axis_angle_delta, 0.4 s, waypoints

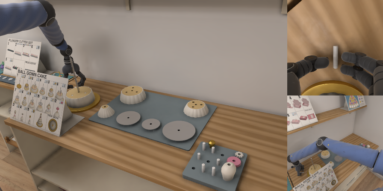R 911 168 23, 1 0 -100, 80 -60 0, 24, tips 0 -24 158, 15 22 160, -15 22 160. Base. Camera -150 -1113 788, 72 49 -49, 52 -85 -10

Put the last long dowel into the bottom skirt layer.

position: 0.2 0.1 -1.7; rotation: -0.13 -0.57 0.81 0.8; gripper: 2.4; thumb: 0.0 0.0 0.0; index: 0.0 0.0 0.0; middle: 0.0 0.0 0.0
base: 0.0 0.0 0.0
